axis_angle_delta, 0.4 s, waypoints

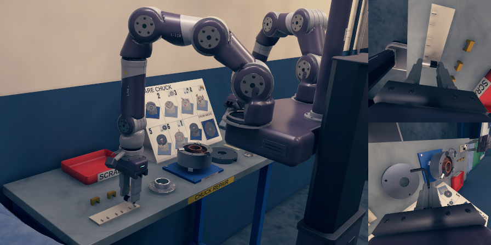R 389 -161 144, -2 70 -71, -1 71 71, 5. L 316 373 49, 0 0 -100, 100 3 0, 38. Base. Camera -486 1050 616, 64 -71 -30, -73 -68 7

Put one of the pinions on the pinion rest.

right position: 0.0 0.0 0.0; rotation: -0.61 -0.78 -0.12 0.2; gripper: 0.0
left position: 0.0 0.1 -0.5; rotation: 0.76 -0.49 0.42 0.2; gripper: 3.2
base: 0.1 0.0 0.0
